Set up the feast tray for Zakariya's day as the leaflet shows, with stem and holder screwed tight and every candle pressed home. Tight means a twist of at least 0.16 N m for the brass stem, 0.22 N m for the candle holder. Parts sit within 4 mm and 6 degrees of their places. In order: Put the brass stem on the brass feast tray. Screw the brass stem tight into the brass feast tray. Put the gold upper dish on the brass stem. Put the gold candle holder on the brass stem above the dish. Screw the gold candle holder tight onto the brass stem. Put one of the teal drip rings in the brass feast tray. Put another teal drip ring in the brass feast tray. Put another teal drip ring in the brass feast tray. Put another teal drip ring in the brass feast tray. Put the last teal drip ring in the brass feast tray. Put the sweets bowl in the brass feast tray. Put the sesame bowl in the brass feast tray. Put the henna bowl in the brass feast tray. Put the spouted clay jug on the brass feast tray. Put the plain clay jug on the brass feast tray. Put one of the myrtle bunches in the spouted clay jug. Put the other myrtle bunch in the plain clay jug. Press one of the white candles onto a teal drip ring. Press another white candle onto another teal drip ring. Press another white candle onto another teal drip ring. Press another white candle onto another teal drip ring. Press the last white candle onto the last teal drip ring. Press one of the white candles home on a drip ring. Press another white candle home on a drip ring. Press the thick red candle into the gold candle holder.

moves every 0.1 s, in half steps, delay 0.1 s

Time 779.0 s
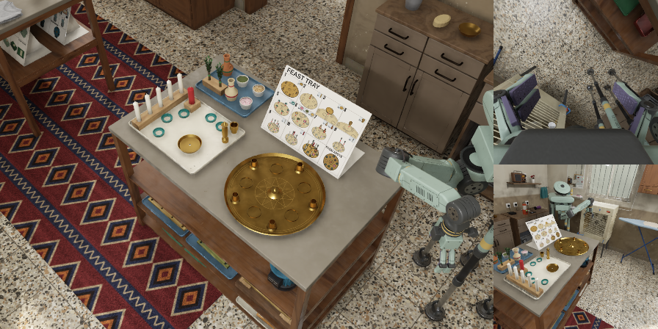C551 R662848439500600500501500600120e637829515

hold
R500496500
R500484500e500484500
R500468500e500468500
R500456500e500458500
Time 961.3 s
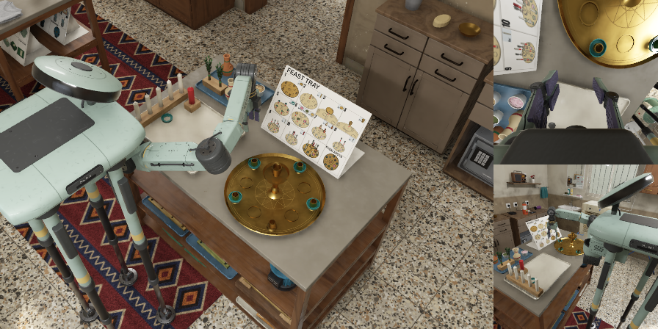C551 R512851587507600496453500412060e484803503

R411518563500506500500
R411520561
R409518559502504502500
R405520559502504502500
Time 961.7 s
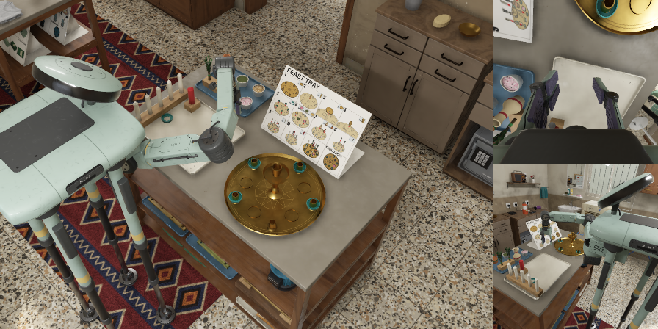C551 R493855601507600496450500414060e486801513

R403520554502504502500e517520566
R401522554500504502500e518528572
R404524550500504502500
R402524548500504500500
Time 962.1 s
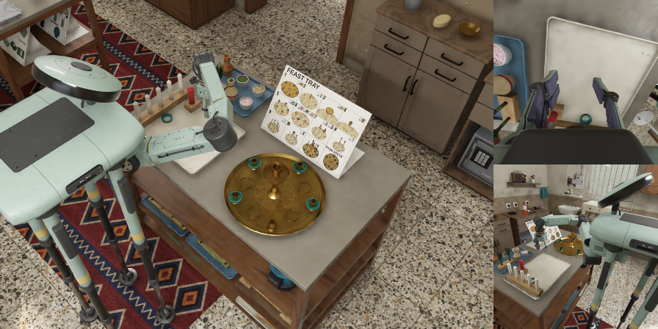C551 R472859613506600496447500415060e489803528

R398522544502504500500
R400524542502504502500e496512580
R401526538502504502500e497532586
R399532536500504500500e489526589
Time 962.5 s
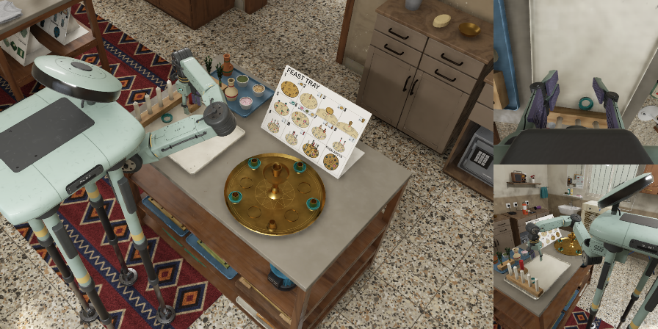C551 R451864623506600496444500417060e488803545

R399536532500504500500
R403540528
R422546520502502502500
R449552512
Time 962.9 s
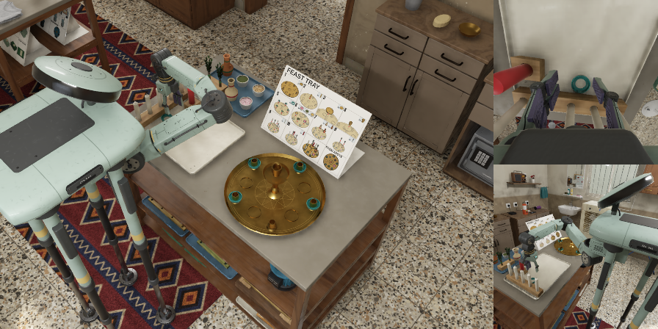C551 R429872630507600495442500419060e484807564

R475548506
R492536501
R500522500
hold
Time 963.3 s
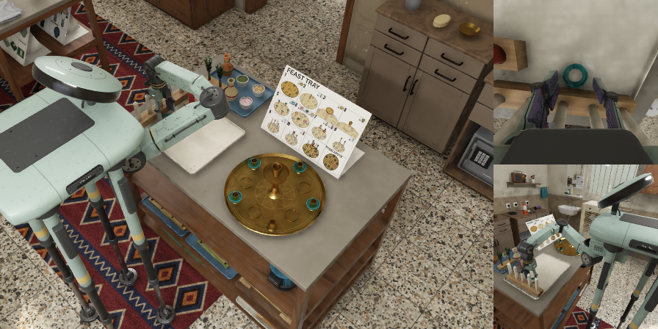C551 R422882632506600496441500419060e482811571

R500504500
R500500500
hold
hold
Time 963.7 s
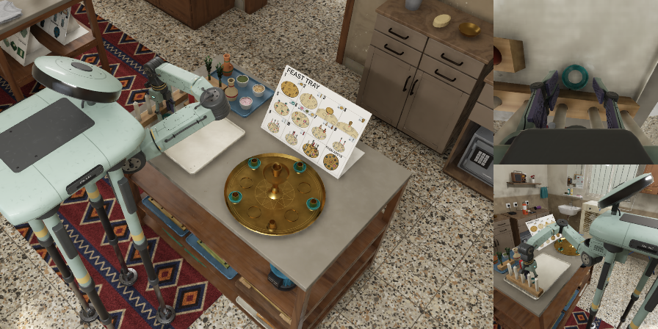C551 R422883632506600496441500419060e482811571

hold
R502512500
R502524500
R500526498
R500518500
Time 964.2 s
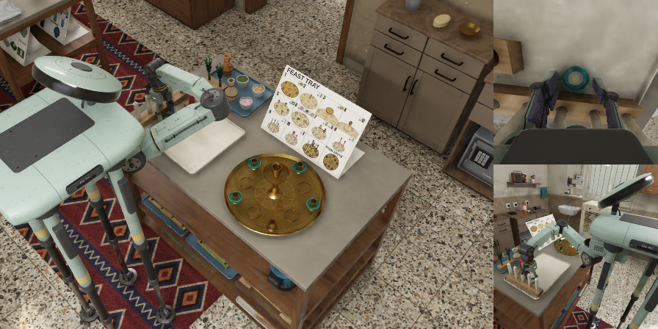C551 R422886632506600496441500419060e483813571

hold
R500502500
hold
hold
R500500500500500500481
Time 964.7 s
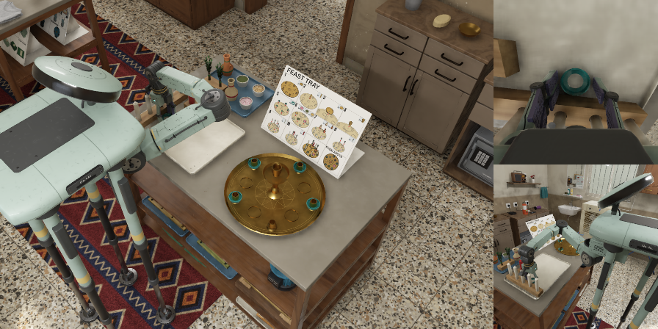C551 R422888631506600496441500419060e483814571

hold
hold
hold
hold
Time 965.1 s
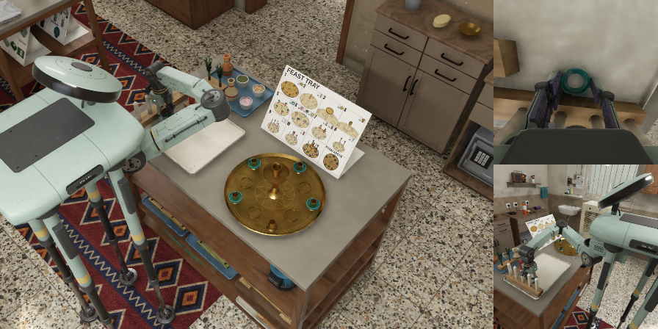C551 R422888631506600496442500419050e483814571

hold
R500496500
R500480500
R502458500
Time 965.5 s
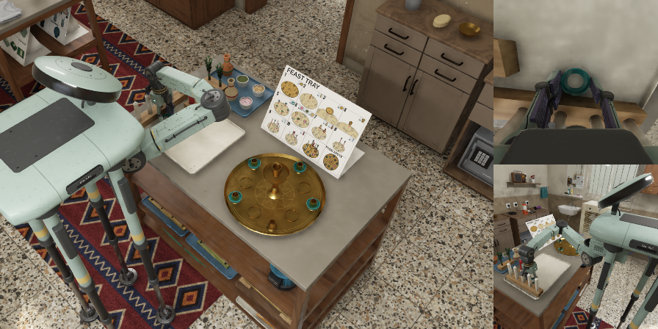C551 R422888631506600496442500419050e483813571

R502436498
R507424493
R522430472
R540440449498500500500
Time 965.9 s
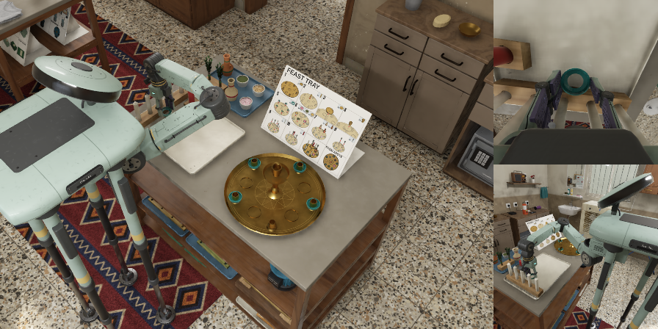C551 R423875631506600497442501419050e482808568

R556450428
R565462419498498500500
R569470415
R569474413
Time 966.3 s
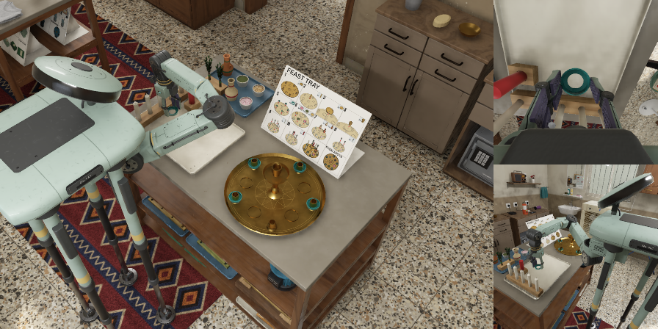C551 R434864617506600497442501419050e487804549

R569476413
R571478411
R569480413498498500500
R571480411e480514376
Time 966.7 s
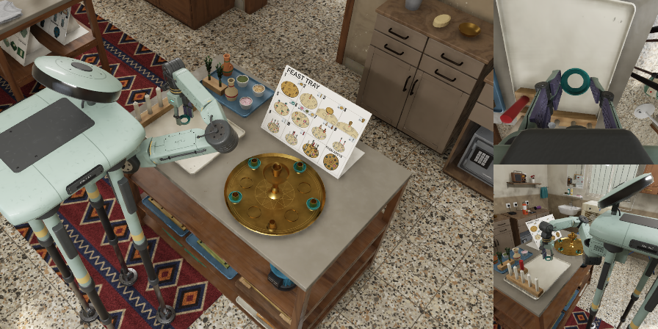C551 R449859599506600497442501418050e490807522

R569482411e466502377
R571482411e450488378
R571482413e443490387
R571482411e434488392
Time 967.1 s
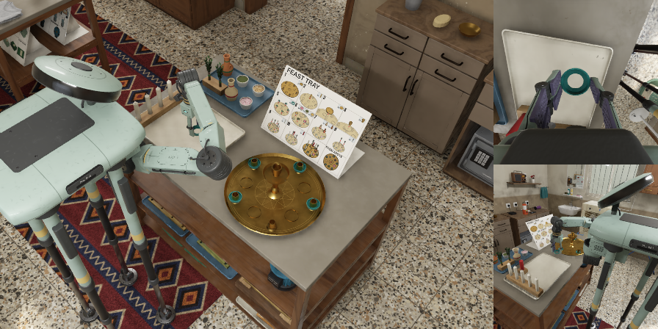C551 R463854580505600497443500418050e483808496

R569484413498498498500e433492406
R569486413498498498500e438504419
R571486411e432496426
R571486413e439498439
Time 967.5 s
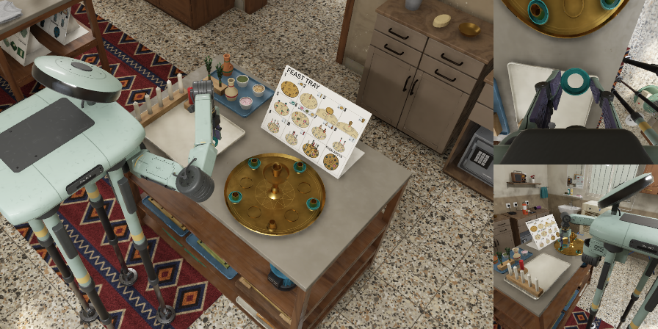C551 R478851561506600496444500417050e469808474

R569488413e440494449
R571490411e441488457
R571490411498498498500e453500464
R571492411e466512471
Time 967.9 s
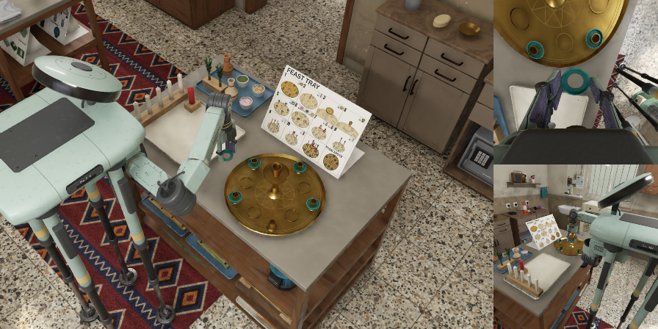C551 R493848542505600496444500417050e455806463

R571496411e464492479
R573498410e469488485
R571502411500498498500e483504489
R571510411
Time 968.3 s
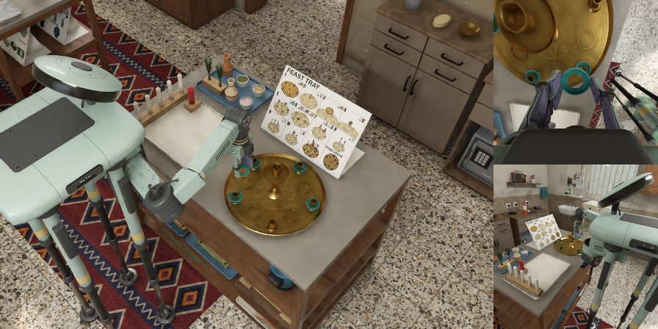C551 R508847523506600496445500417050e448806458

R571518413
R569526415
R567542421
R560558429
